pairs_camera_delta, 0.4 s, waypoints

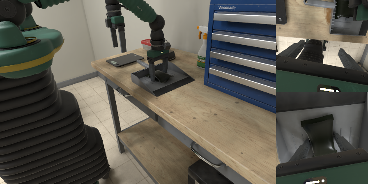R 110 -83 962, 9 88 47, -76 37 -53, 79. L -91 -220 909, 10 87 48, 41 40 -82, 110. Base. Camera 1318, -10 -87 -48

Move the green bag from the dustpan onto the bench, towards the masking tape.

R: position x=+0 y=+0 z=+0 rotation rx=+0.0 ry=+0.1 rz=-0.1 grip=-6 | L: position x=+0 y=+0 z=+0 rotation rx=+0.0 ry=+0.0 rz=-0.1
